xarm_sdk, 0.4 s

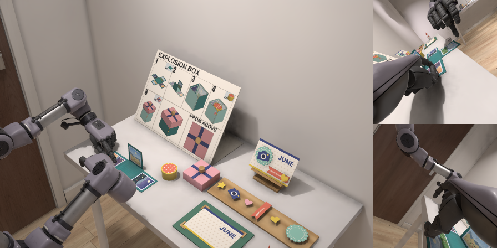R 461 -32 50, 11 59 -80, 14 79 60, 43, tips 15 7 120, 24 87 122, 5 43 74, -11 40 67, -27 37 59. L 591 67 -9, 2 -27 -96, -7 96 -27, 0, tips 33 -78 95, 26 -110 122, 5 -40 64, -11 -37 59, -27 -36 55. Base. Camera -21 -960 974, 57 57 -59, 70 -72 -1
right.set_servo_cartesian([460.6, -32.3, 49.9, 143.0, 0.4, 169.9])
right.set_gripper_position(384)
right.move_thumb(15.1, 6.7, 120.5)
right.move_index(24.2, 86.5, 121.6)
right.move_middle(5.0, 43.5, 73.8)
right.move_ring(-11.3, 40.1, 66.7)
right.move_little(-27.0, 37.2, 59.2)
left.set_servo_cartesian([590.6, 66.7, -8.6, -164.2, 0.0, -175.6])
left.set_gripper_position(0)
left.move_thumb(33.1, -78.2, 94.8)
left.move_index(26.5, -110.3, 121.5)
left.move_middle(5.0, -39.9, 64.0)
left.move_ring(-11.2, -37.3, 59.0)
left.move_little(-26.9, -36.4, 54.7)
base.move(0.0, 0.0, 0.0)

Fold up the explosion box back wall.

right.set_servo_cartesian([454.8, -30.8, 49.2, 143.0, 0.1, 170.0])
right.move_thumb(15.3, 7.1, 120.3)
right.move_index(24.0, 83.5, 122.6)
right.move_middle(5.0, 43.5, 74.2)
right.move_ring(-11.3, 40.9, 66.1)
right.move_little(-26.8, 37.3, 59.3)
left.set_servo_cartesian([589.5, 67.9, -13.0, -165.2, 0.1, -175.5])
left.move_thumb(33.1, -78.1, 94.8)
left.move_index(25.5, -103.8, 123.6)
left.move_middle(5.0, -39.8, 64.8)
left.move_ring(-11.0, -37.2, 59.0)
left.move_little(-26.6, -35.9, 54.9)
base.move(0.1, 0.0, 0.0)
